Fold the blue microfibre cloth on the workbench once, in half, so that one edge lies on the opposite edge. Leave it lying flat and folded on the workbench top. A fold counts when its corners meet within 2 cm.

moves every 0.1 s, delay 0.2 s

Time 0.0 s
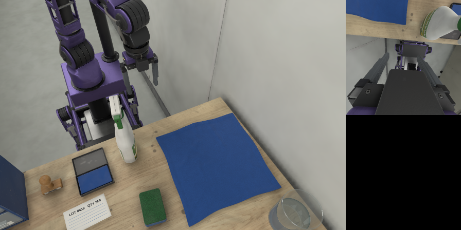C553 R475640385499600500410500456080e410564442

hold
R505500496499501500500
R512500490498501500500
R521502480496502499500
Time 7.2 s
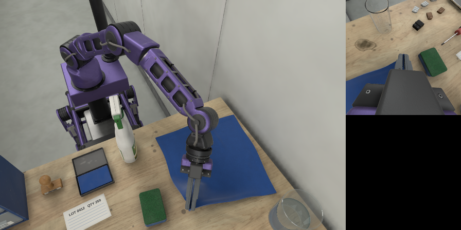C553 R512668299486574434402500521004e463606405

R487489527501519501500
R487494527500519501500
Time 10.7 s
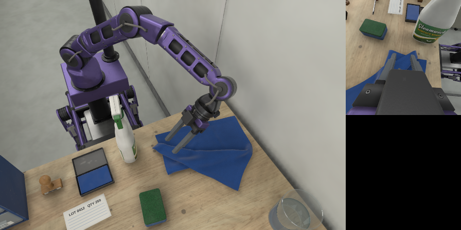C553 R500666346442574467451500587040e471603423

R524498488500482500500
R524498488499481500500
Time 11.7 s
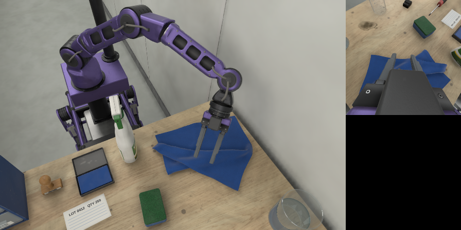C553 R525665333475574438407500537040e471603424

R524504488500482500500
R524505487500482499500
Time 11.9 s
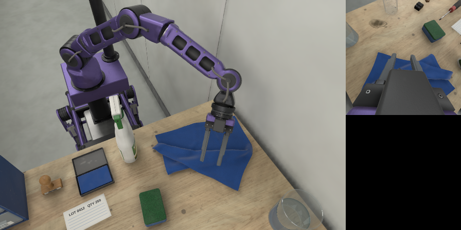C553 R530665330483574435403500524040e471603423

R525508487500482499500
R526512487500482500500
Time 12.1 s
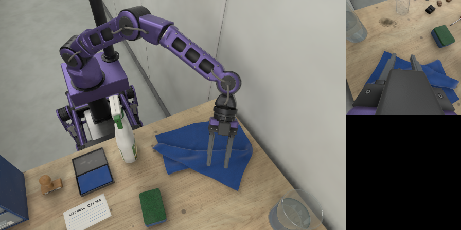C553 R535666328492574433401499511040e470604422

R525517487500483500500
R520522490500486499500
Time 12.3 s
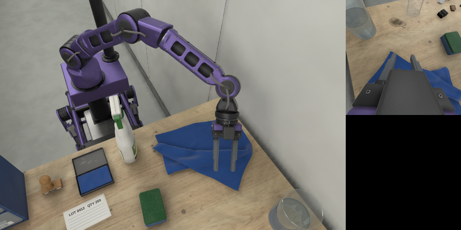C553 R541668325501574433400500498040e470605419

R515524493500490499500
R509521496500494500500
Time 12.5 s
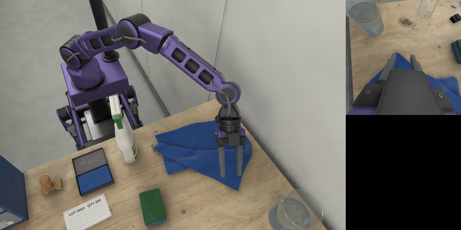C553 R546672322509574434401500486040e471607416

R504517498
R501509500
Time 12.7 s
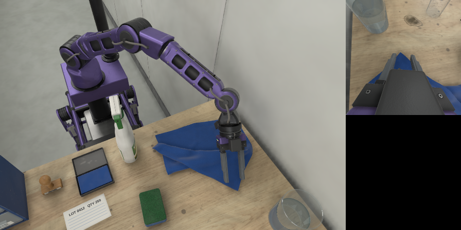C553 R549677321513574434402500480040e471610414

hold
hold
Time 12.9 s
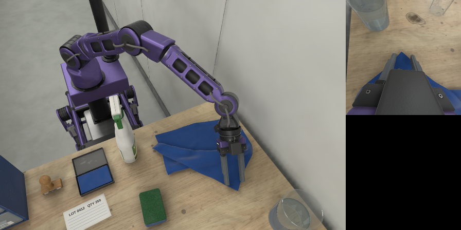C553 R549680321514574435402500479040e472612413

hold
R500500499
R501502499
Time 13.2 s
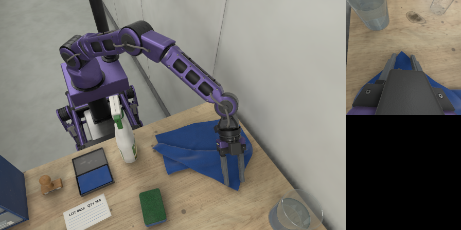C553 R549681321514574435402500479040e472612413

R502504499
R503505499
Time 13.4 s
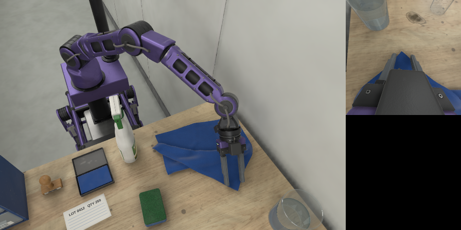C553 R549681321514574435402500479040e472612413

R502505499
R501505499
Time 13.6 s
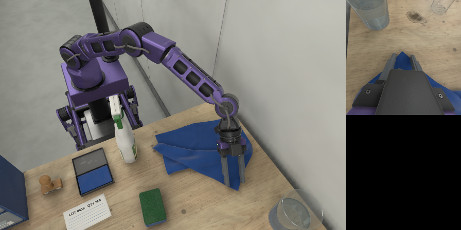C553 R550682321514574435402500479040e472613413

R501505500
R501506500
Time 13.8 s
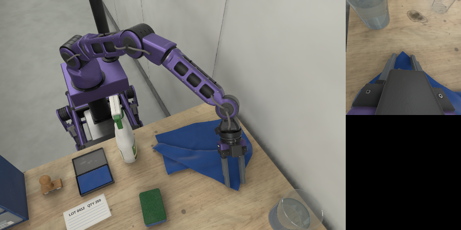C553 R550683320514574435402500479040e473614413

R500508500
R500500500
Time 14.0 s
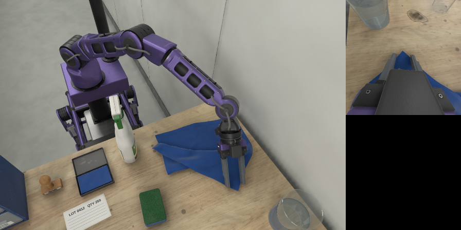C553 R550683320514574434402500479040e473614413

hold
hold
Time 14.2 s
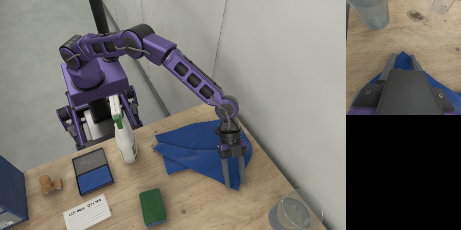C553 R550683320514574434402500479040e473614413

R500501500
hold
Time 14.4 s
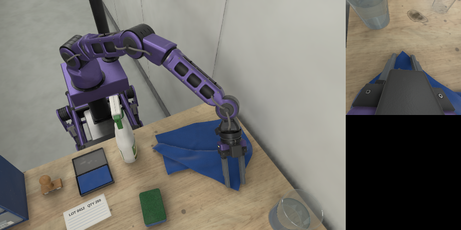C553 R551683320514574434402500479040e473614413

hold
R500502500500500500482
R500502500500500500490
R500503500500500500490
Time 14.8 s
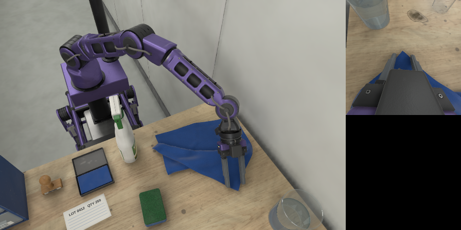C553 R551683320514574434402500479040e473614413

R500503500500500500490
R500503500500500500490
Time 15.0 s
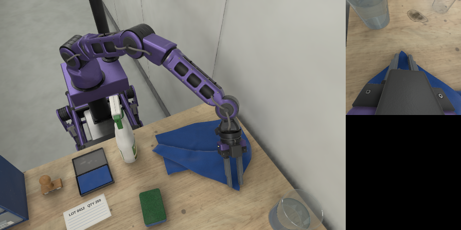C553 R550683320514574434402500479030e473614413

R500503500500500500492
R500503500501500500492
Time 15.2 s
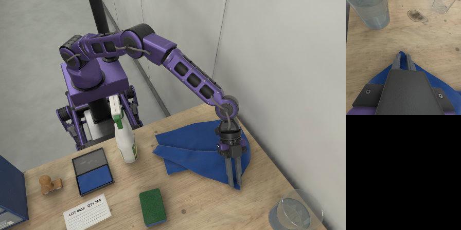C553 R551683320514574434402500479015e473614413

R500503500501500500492
hold
R500502500500500500495
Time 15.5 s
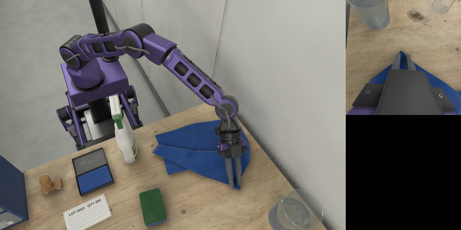C553 R551683320515574434402500479015e473614413

R500499500
R500494500
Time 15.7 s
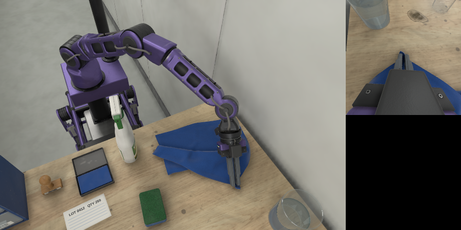C553 R551683320515574434402500479006e473614413

R500488499
R500485499
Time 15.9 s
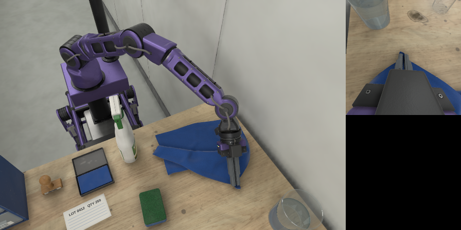C553 R551683320515574434402500478004e473614413

R500490500
hold
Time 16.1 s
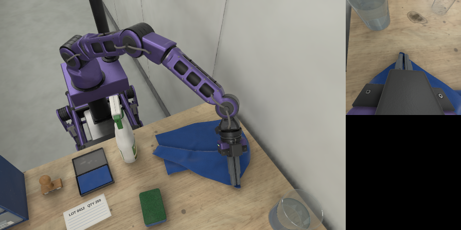C553 R551681320515574434402500479004e473613413

hold
hold
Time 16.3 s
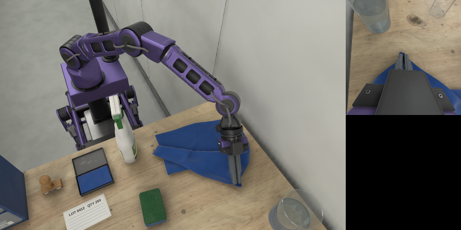C553 R551678320515574434402500479004e472612413

R499494504500498500500
R498487509500495500500
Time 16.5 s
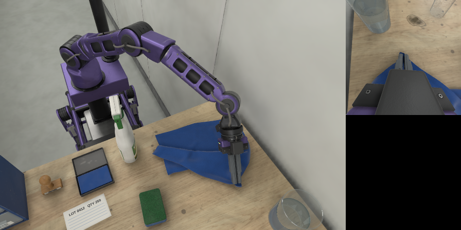C553 R551678320515574434402500479004e472612413

R498480516500490500500
R498479520500486501500
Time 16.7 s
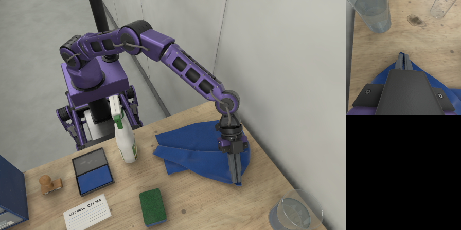C553 R550677321516574435403500477004e471611413

R498481524500483501500
R498486526501482500500
